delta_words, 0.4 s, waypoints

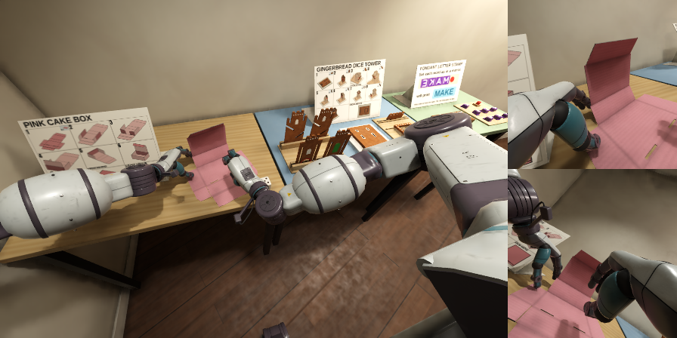R -89 538 465, -38 65 66, -33 -76 56, 31, tips 21 32 153, 30 84 155, 6 84 154. L -274 604 524, 34 88 33, 19 27 -94, 74, tips 19 -31 154, 29 -120 155, 6 -132 154. Base. Camera 641, 0 76 65, 100 0 0

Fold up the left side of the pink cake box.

R left 10 down 2 away 41 tipnear 10 ccw 3 tipright 7 close 17t500509500i500490500m500491500 L left 18 up 22 near 15 tipaway 5 cw 9 tipleft 4 close 25t503491499i501516500m500518501 B500500500
